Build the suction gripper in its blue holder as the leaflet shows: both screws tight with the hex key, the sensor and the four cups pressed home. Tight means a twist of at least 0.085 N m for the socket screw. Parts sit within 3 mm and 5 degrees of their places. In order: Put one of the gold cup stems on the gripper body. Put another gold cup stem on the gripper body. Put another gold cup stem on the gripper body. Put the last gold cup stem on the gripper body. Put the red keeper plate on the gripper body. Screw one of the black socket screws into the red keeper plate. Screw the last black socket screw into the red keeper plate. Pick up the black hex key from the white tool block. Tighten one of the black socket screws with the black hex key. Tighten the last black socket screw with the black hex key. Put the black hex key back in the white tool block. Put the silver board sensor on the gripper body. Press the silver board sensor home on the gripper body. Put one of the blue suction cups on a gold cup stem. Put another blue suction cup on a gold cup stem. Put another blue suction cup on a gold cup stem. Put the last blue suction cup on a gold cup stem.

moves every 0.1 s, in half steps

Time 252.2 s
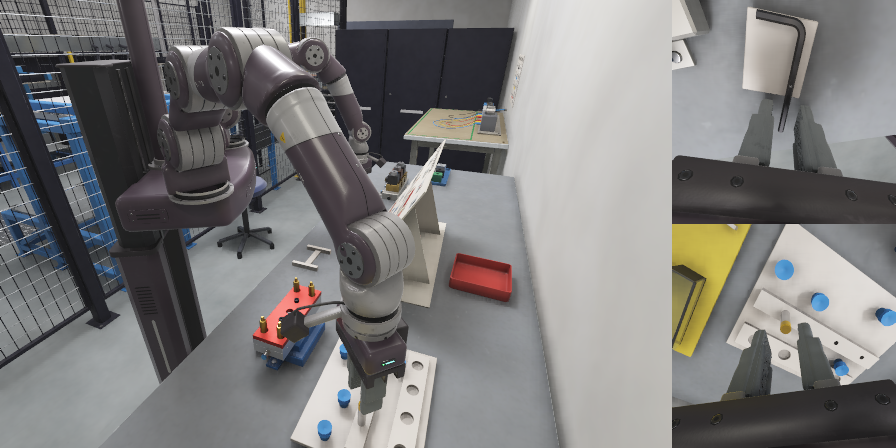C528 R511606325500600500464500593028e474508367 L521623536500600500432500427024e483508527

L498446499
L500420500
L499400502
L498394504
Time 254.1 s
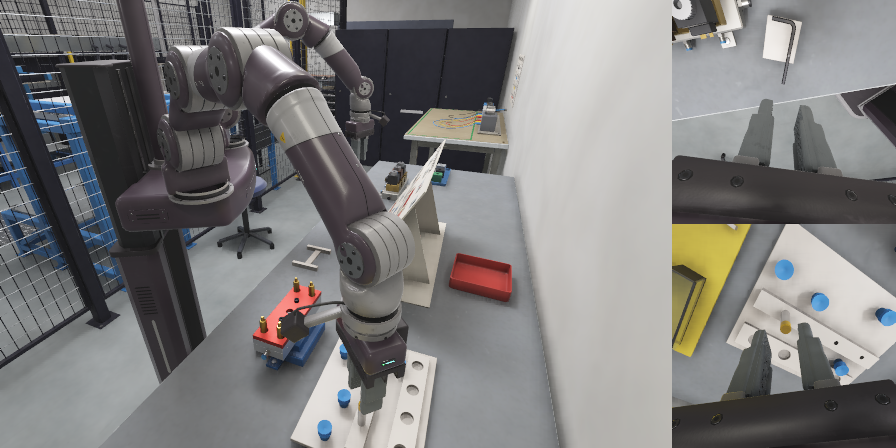C528 R511606325500600500464500593028e474508367 L521590536500600500432500427024e469487523

R497510503
R496522505498500499500
R497530503
R497534503
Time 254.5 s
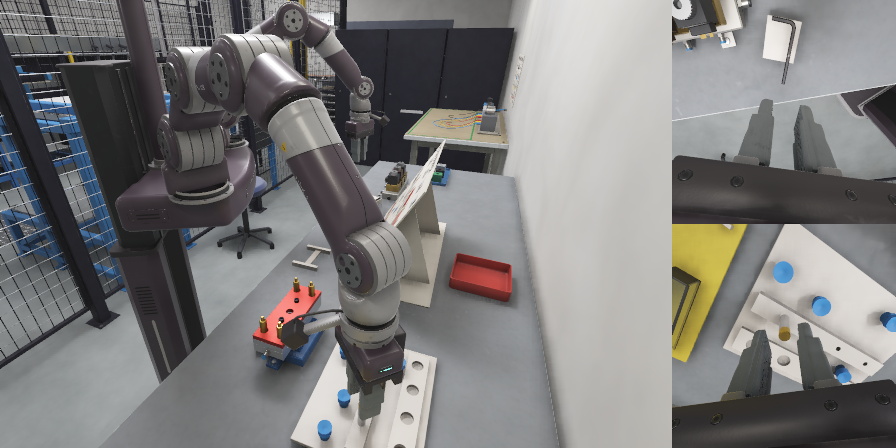C528 R511611325500600500464500593028e475511366 L521590536500600500432500427024e469487523

R497530503
R498522504
R499510502 L497498503
hold
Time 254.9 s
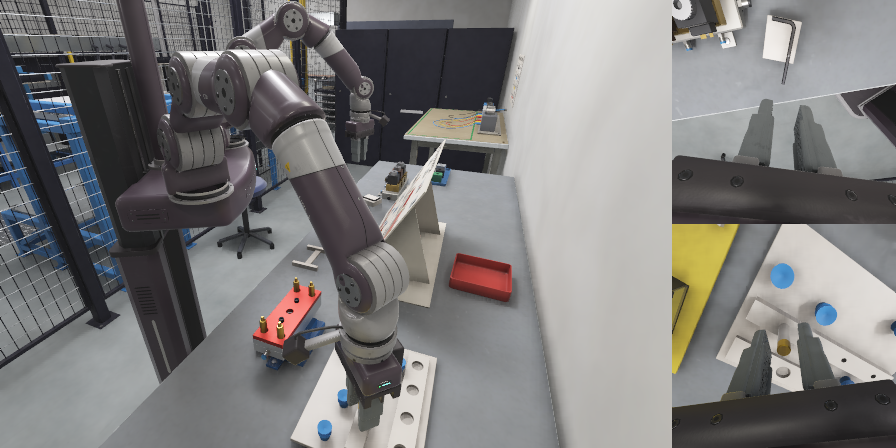C528 R511616325500600500464500593028e476514365 L521590536500600500432500427024e469487523

hold
R497498503500500500472
hold
hold
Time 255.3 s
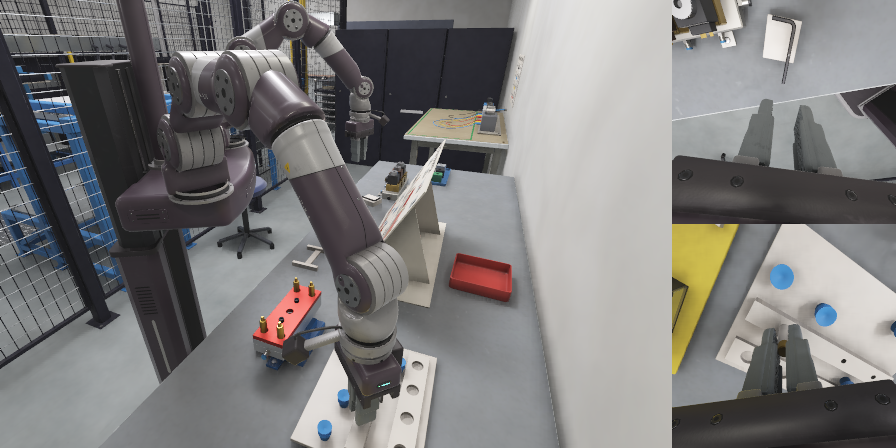C528 R511616325500600500464500593011e476514365 L521590536500600500432500427024e469487523

hold
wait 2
R497482501500500500505
R497462501
R497432503
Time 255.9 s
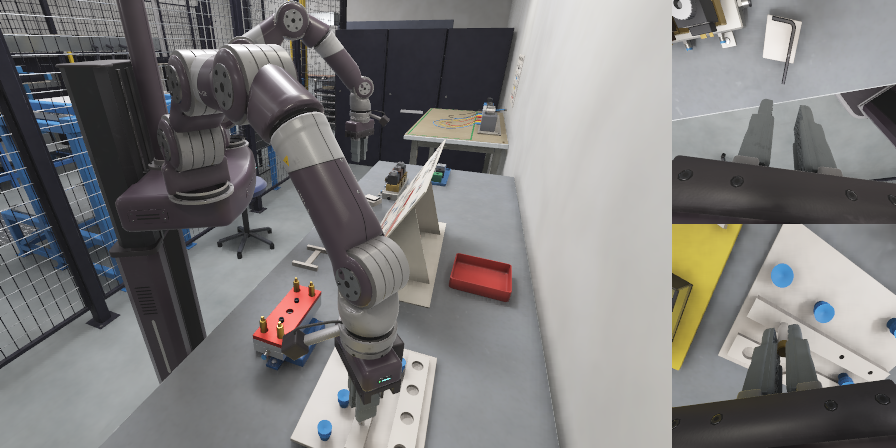C528 R511613325500600500464500593011e475512366 L521590536500600500432500427024e469487523

R496412505
R492414507
R488428512
R477446525500498500500
